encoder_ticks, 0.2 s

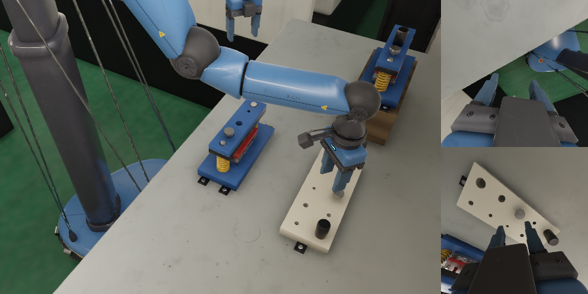R joints 21 27 62 0 -89 -34, 558 -398 90, 0 1 -100, 23 -97 -1, 44. L joints -15 0 109 0 -109 -60, 418 126 147, 0 0 -100, -97 -25 0, 68. Torso joints 823. Base. Camera 249 -937 789, 7 68 -73, 100 -9 0
2287,2351,2753,2052,1038,1656,44,1878,2049,3284,2046,810,1361,68,823,0,0,2048

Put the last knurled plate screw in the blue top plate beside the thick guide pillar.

2288,2398,2660,2046,1085,1496,44,1878,2049,3284,2046,809,1360,68,823,0,0,2048
